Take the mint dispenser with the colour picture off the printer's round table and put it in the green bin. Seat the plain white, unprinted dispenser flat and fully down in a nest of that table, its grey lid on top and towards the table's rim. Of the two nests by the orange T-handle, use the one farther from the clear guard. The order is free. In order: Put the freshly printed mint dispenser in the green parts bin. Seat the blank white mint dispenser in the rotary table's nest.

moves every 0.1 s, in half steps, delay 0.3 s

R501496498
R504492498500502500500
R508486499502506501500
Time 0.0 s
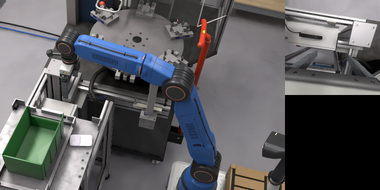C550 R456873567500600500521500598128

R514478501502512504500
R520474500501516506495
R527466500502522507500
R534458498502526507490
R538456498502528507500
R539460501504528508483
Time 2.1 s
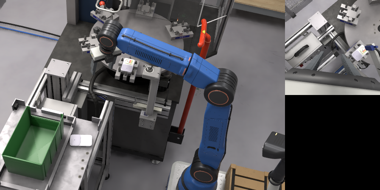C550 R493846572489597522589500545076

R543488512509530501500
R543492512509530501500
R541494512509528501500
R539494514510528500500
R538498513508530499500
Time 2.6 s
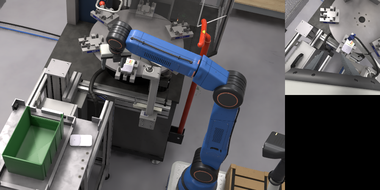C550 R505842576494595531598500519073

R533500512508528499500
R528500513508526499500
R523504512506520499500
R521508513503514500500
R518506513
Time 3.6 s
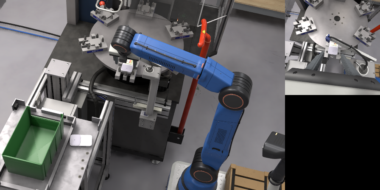C550 R519845584508591541598500481073

hold
hold
hold
R504492495
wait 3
R502502501
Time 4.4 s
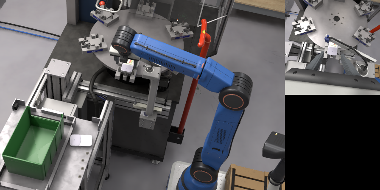C550 R520845584509591541598499481073

R501508506
R503514510
R505520514
R507524518502500501500
R506526519
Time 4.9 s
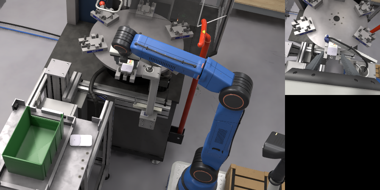C550 R520847585509591541598499481073

R504522515500502503500
R503518512
R502510507
R502506504
hold
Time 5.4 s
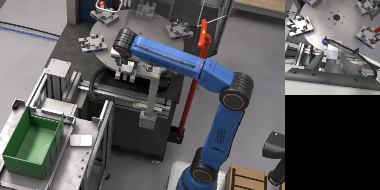C550 R521854590508591541598500480073

hold
hold
R503500500
R502506501
R502510504
R502512507
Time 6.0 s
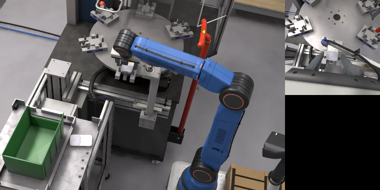C550 R521856591508591541598500480073

R504512508
R504510508
R502506504
R502502501
hold
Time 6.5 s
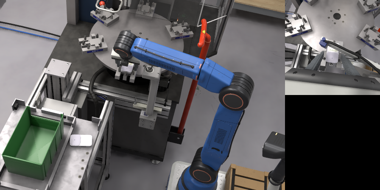C550 R522860593508591541598500480073

hold
R502496497
hold
R501496498500500500493
R501496498
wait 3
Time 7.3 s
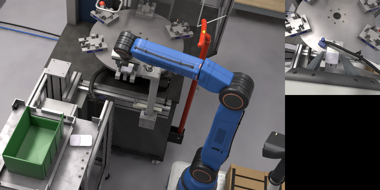C550 R522861594508591541598500480073

R501496498500500500493
hold
R501496498500500500493
hold
R502496497500500500493
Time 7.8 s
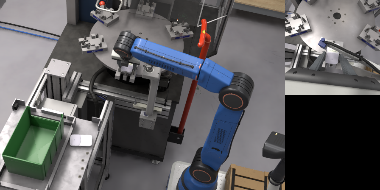C550 R522861594508591541598500480059

hold
hold
R501496498502500501504
hold
hold
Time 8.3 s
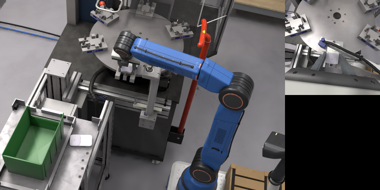C550 R522861593508591541598500480053

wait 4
R501492498
R501490498
R502486497
R502484497
R501480498
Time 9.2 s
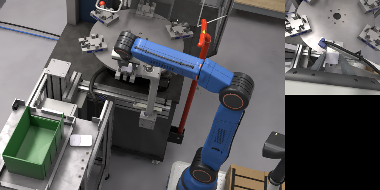C550 R522860594508591542598501480053

R501480498
R501480498
R501480496
R500480493
R499482487
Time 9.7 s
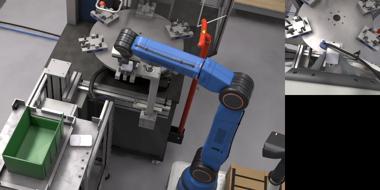C550 R522857593508591541598501480053

R496484478
R494484468
R493482458
R495482449
R490482443498496499500
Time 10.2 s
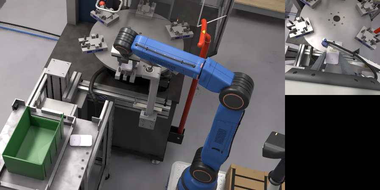C550 R521853590508591542598501480053

R482480437498490499500
R471476432498484499500
R463470428498480499500
R451466427498474499500
R445464426500470500500
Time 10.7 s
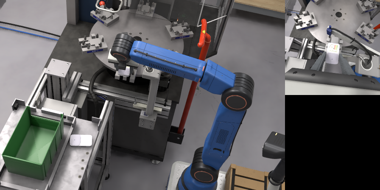C550 R517849576507590542599500485053

R443462429499468502500
R442460430499468502500
R442460433499468502500
R442460433499468502500
R441460432499468502500
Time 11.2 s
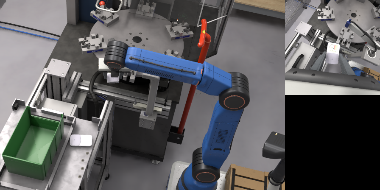C550 R503840557496591542599499511053

R437462430500468500500
R435464430500468500500
R437464430499468502500
R439466428499468502500
R440466426499468502500
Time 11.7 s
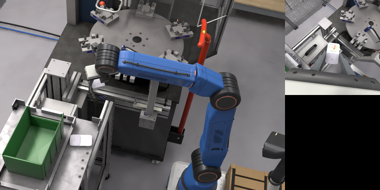C550 R488831540485591540593499537053

R441466425500468500500
R444468424499468502500
R444472424499468502500
R445474426500468503500
R445478423499468502500
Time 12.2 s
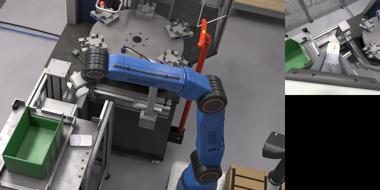C550 R470822519474591533576499565053

R446480421499468502500
R446484418500468500500
R448488418500468500500
R451498422500468500500
R456506428497470500500
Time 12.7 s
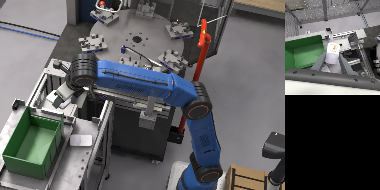C550 R455816498465591523554499584053

R462522433497472498500
R468534439498476496500
R474546454498482496500
R482554464498488496500
R488556476498494496500
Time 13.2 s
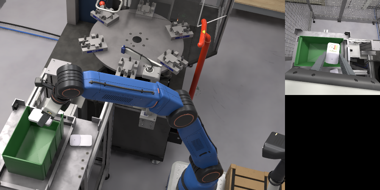C550 R442819478462592512529499596053

R491558486498498496500
R495552494
R497544498500500497500
R500536500
R500530503498500499500
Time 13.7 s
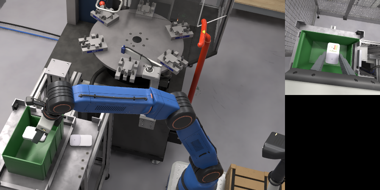C550 R437835471465593508521499598053

R502518501
R502512501
hold
hold
hold
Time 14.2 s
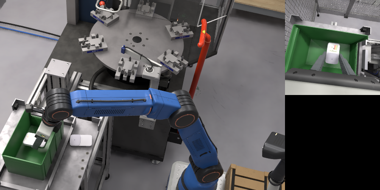C550 R437844471466594508521500598053

hold
hold
R503496502
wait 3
R501500498
R501506498
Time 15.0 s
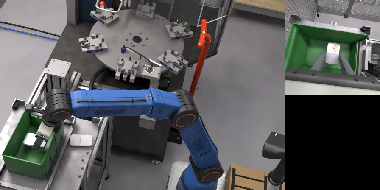C550 R437845471466594508521500598053

R501514498
R503518500
R503518500
R501514498
R500510500
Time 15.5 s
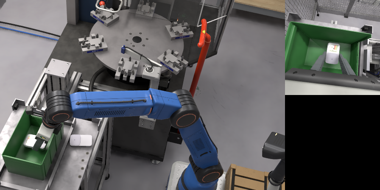C550 R437848471466594508521500598053

R500506500500500500515
R502500501
hold
hold
R503496500
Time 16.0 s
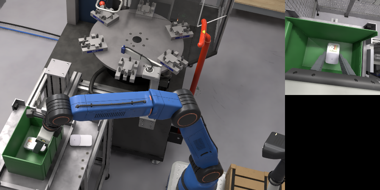C550 R436852471466594508521500598053

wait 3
R503484500
R506472499
R507458500
R507448500
R509432501
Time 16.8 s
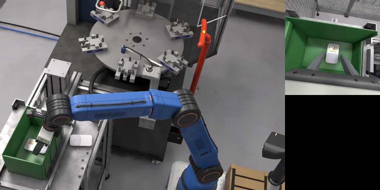C550 R437851471466594508521500598068

R512422501
R518416503
R523418502500498500500
R534422505500496500500
R544426507501494498500
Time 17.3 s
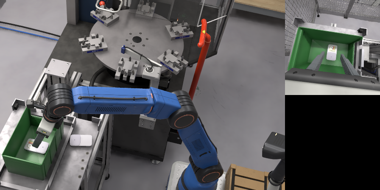C550 R438836471466594507521500598068

R555434513501488496500
R559450514499484492500
R564466517498484486500
R564484517499484482500
R563502516498482479500
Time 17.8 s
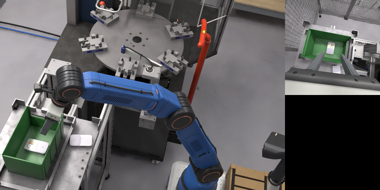C550 R447818472466594506518500598068

R564518514499484477500
R557536514500488476500
R549550514502492477500
R538564513501496481500
R527570510499498484500
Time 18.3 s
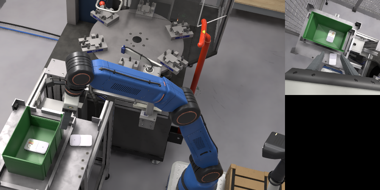C550 R465815477482598500500500600068

R517568507499500487500
R509562504500500493500
R507548500
R504534501501500498500
R501526498
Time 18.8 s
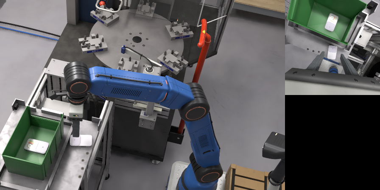C550 R473832480498600500496500600068

R501516498
hold
R502498501
hold
hold
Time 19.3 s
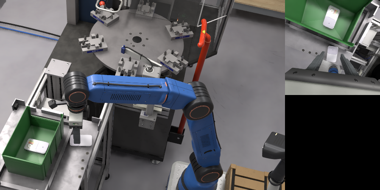C550 R474843480500600501496499600068

R501502498
R501510498
R503518500
R502522501
R500526500
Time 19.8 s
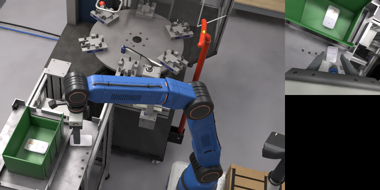C550 R474843480500600501496499600068

R500528500
R500524500
R500518500
R501512498
R503508500
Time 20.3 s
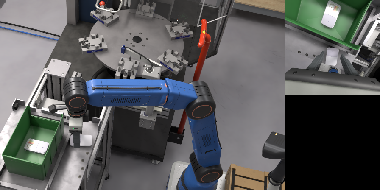C550 R474850480500600501496499600068

hold
hold
R501496498500500500493
hold
hold
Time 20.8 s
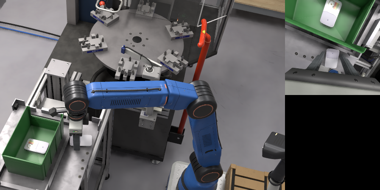C550 R473854480500600501496499600068

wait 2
R502496501500500500493
hold
R503498500500500500493
hold
R501496498500500500493
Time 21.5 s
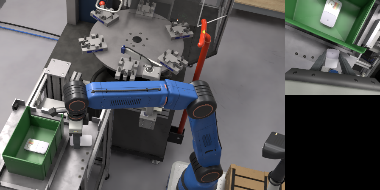C550 R473854480500600501496499600054

R501496498500500500504
hold
hold
hold
hold
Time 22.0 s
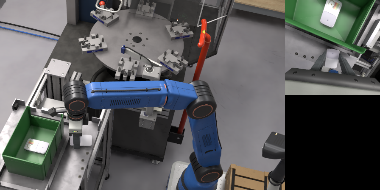C550 R473854480500600501496499600053

hold
R502490501
R503482500
R504474501499502502500
R507466500500506500500
R510458503500514500500
R514452505500520500500
R521448513499528502500
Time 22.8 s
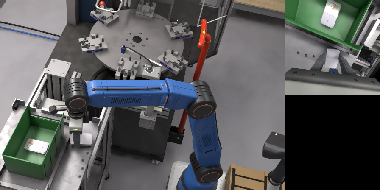C550 R474852480500600500497500600053

R527448520499536502500
R536452532499538502500
R543456539500538503500
R547462544500538503500
R547470547500538503500
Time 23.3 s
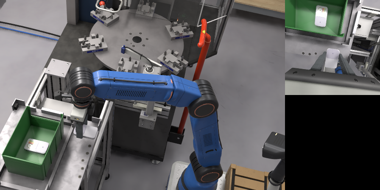C550 R479839484499600500522501597053

R548476550499538502500
R549476551498538503500
R548478553499538504500
R548478553499538504500
R547482551499538504500
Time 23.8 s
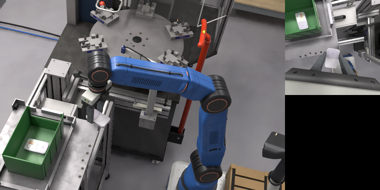C550 R491831496496600499555503583053

R547484551499540504500
R547486554499538502500
R548484557499538502500
R546484556499538502500
R547484554500538503500
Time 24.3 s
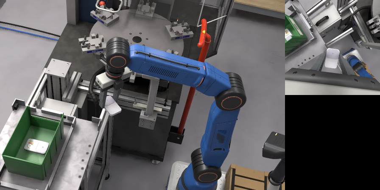C550 R502827509492600499579507561053

R548488553500538503500
R548488553499538502500
R548488553497538500500
R547490554498538499500
R544490555500538500500
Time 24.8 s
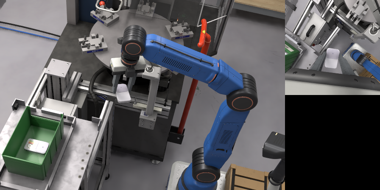C550 R514824525490599501595509529053

R542492555500540500500
R544492555500540500500
R547492554500538500500
R546492556500538500500
R544490555500538500500
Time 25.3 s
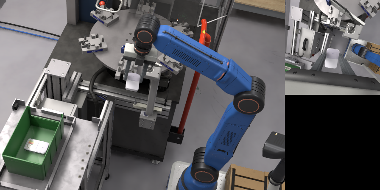C550 R527822541490599502599510489053

R544490555500538500500
R546492553501538498500
R543494553501538498500
R541494552500538500500
R543494553500538500500
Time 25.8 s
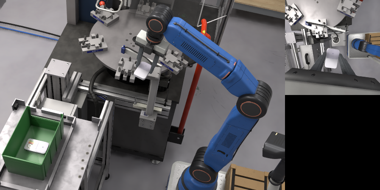C550 R539821557490599503589510455053

R544494555500538500500
R543496556500538500500
R543498556500540500500
R542500558500540500500
R544502559500538500500
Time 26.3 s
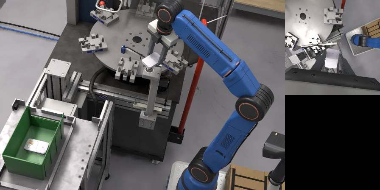C550 R550820572491600505567509426053

R545504557501538498500
R544504555500538497500
R544508555497538498500
R542512555497538498500
R543516553498538496500
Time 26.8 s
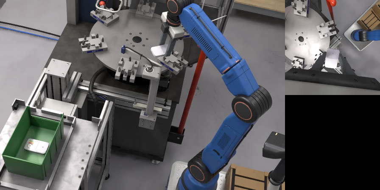C550 R561822586493600506540508409053

R543520553498538496500
R542526551497538498500
R539532545495538496500
R533536536497538498500
R526538529497538498500
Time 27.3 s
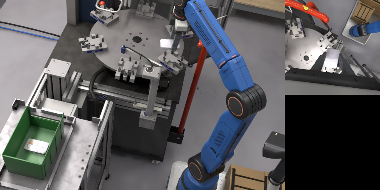C550 R572826601497600504505504400053

R522540521498538499500
R515542516498538499500
R510538510498538499500
R508536506500538497500
R504530501501534498500
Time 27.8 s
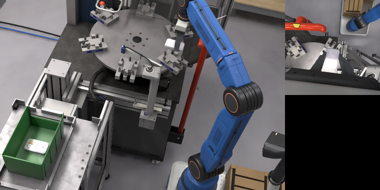C550 R580837611499600500469500405053

R501524498500530500500
R501516498500522500500
R500510500500516500500
R501502498502508501500
hold
